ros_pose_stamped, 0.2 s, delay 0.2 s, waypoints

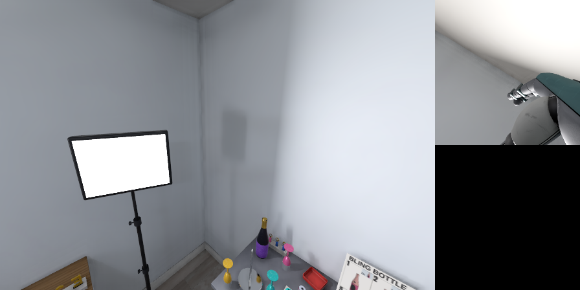R 135 279 1180, 21 81 -54, 24 49 84, 96, tips 15 -12 123, 21 106 124, 4 106 125. Base. Head 8 16. Camera 34 185 1043, 95 13 -28, 14 -99 0
pose: {position: {x: 0.1353, y: 0.2789, z: 1.1799}, orientation: {x: 0.159, y: 0.863, z: 0.478, w: 0.035}}
gripper: {position: 0.0960}
thumb: {thumb_x: 0.0150, thumb_y: -0.0119, thumb_z: 0.1231}
index: {index_x: 0.0212, index_y: 0.1056, index_z: 0.1243}
middle: {middle_x: 0.0040, middle_y: 0.1062, middle_z: 0.1253}
base: {forward: 0.0000, left: 0.0000, turn_left: 0.000}
head: {pan: 0.139, tilt: 0.281}

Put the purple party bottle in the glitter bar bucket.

pose: {position: {x: 0.1340, y: 0.2805, z: 1.1802}, orientation: {x: 0.161, y: 0.863, z: 0.478, w: 0.036}}
base: {forward: 0.0802, left: 0.0082, turn_left: 0.209}
